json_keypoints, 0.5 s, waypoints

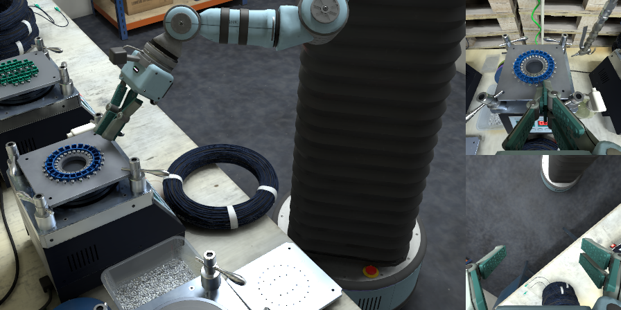R 553 -211 376, 0 0 -100, 0 100 0, 120. L 478 593 245, 50 49 -71, 70 -72 0, 0. Camera 86 1354 852, 17 -76 -63, -98 -20 -1
{"right": {"points": [553.3, -211.3, 495.7, 553.1, -281.4, 375.8, 553.2, -141.5, 375.5]}, "left": {"points": [417.3, 534.8, 330.4, 484.6, 586.3, 244.9, 470.7, 600.6, 244.9]}}

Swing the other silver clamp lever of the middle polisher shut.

{"right": {"points": [552.7, -211.8, 496.3, 552.5, -281.9, 376.3, 552.6, -141.9, 376.2]}, "left": {"points": [416.4, 476.0, 321.7, 484.7, 527.6, 237.1, 470.7, 542.1, 237.0]}}
